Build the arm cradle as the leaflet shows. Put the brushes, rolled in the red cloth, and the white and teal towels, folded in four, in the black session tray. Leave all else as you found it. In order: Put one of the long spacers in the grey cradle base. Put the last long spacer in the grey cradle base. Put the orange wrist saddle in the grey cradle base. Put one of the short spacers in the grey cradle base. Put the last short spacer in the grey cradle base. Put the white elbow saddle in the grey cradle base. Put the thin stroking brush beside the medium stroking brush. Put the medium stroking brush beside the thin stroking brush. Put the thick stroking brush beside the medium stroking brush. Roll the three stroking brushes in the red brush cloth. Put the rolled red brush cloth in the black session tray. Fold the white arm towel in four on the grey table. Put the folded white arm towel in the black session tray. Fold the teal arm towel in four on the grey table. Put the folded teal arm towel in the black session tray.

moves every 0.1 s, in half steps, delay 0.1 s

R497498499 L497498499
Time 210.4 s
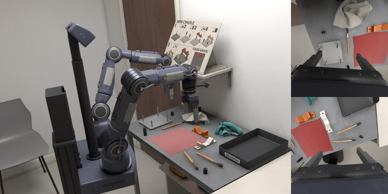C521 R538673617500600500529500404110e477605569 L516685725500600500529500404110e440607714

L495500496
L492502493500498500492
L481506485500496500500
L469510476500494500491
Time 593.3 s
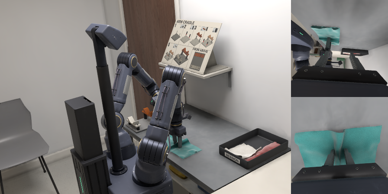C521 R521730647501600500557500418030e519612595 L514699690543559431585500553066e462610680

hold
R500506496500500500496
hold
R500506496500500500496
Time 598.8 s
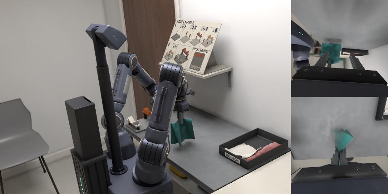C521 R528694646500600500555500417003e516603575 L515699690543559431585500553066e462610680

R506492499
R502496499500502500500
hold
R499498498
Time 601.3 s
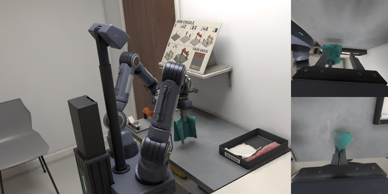C521 R535693650500600500554500416003e524603580 L521699694543559431585500553066e470610685

hold
hold
hold
hold
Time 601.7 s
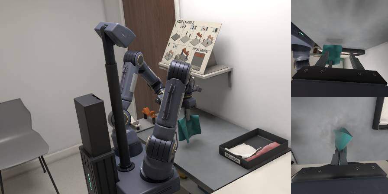C521 R536693651501600500555500416003e525603580 L522698695543559432585500553066e471610685

hold
R499498498
hold
hold
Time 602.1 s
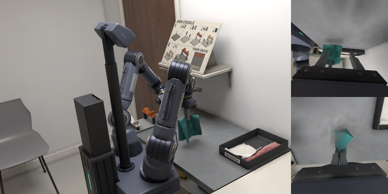C521 R537693651500600500555500416003e525603580 L523699695543559431585500553066e471610685

hold
hold
hold
hold
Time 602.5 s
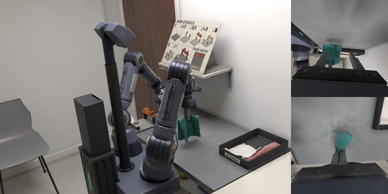C521 R537693651500600500555500416003e525603580 L523699695543559431585500553066e471610685

hold
hold
hold
hold
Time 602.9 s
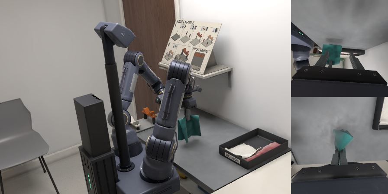C521 R537693651500600500555500416003e525603580 L523699695543559431585500553066e471610685

hold
hold
hold
hold
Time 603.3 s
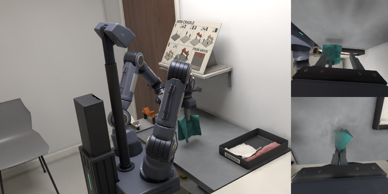C521 R537693651500600500555500416003e525603580 L523699695543559431585500553066e471610685

hold
hold
hold
hold
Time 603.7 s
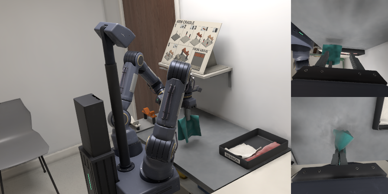C521 R537693651500600500555500416003e525603580 L523699695543559431585500553066e471610685

hold
hold
hold
hold
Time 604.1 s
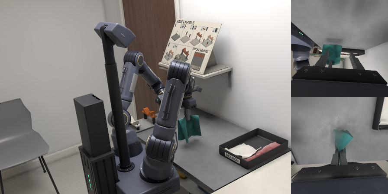C521 R537693651500600500555500416003e525603580 L523699695543559431585500553066e471610685

hold
hold
hold
hold
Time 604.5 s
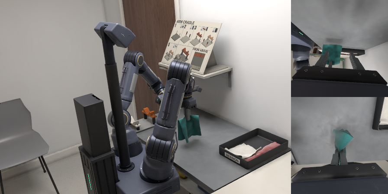C521 R537693651500600500555500416003e525603580 L523699695543559431585500553066e471610685

hold
hold
hold
hold
hold
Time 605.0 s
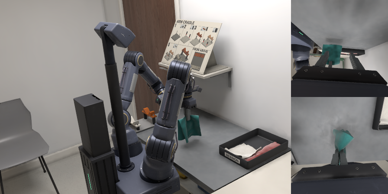C521 R537693651500600500555500416003e525603580 L523699695543559431585500553066e471610685

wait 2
R503498496
R507500496
R513500495
R520500496
R529500496
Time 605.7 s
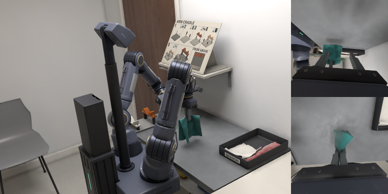C521 R539693651500600500555500416003e526603580 L523699695543559431585500553066e471610685

R536500494
R537500493500502500500
R538498495
R540496494
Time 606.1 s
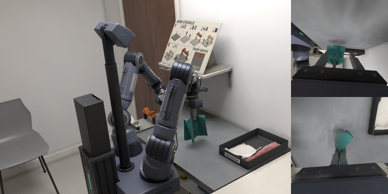C521 R546693650500600500554500416003e528604580 L523699695543559431585500553066e471610685

R539496493
R541498492
R541500492
R541502492
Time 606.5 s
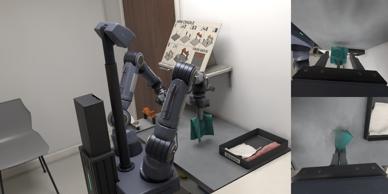C521 R557693649500600500554500416003e532605581 L523699695543559431585500553066e471610685

R539502493
R538498495502502499500
R539496497
R539498501
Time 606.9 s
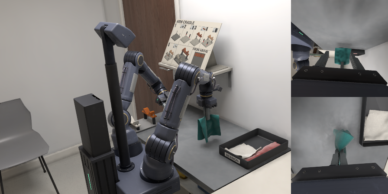C521 R566693648500600500553500415003e535607581 L523699695543559431585500553066e471610685

R537500505
R533500507
R534498509
R537500510
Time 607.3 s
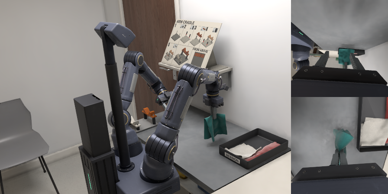C521 R574693649500600500553500415003e539610585 L523699695543559431585500553066e471610685

R537500510
R540500510
R541498508
R538498507
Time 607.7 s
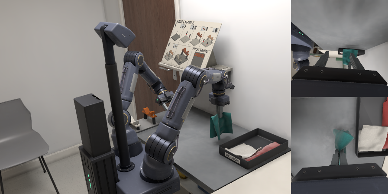C521 R583694652500600500553500415003e543614588 L523699695543559431585500553066e471610685

R536498508
R536502508
R536502508
R538500507
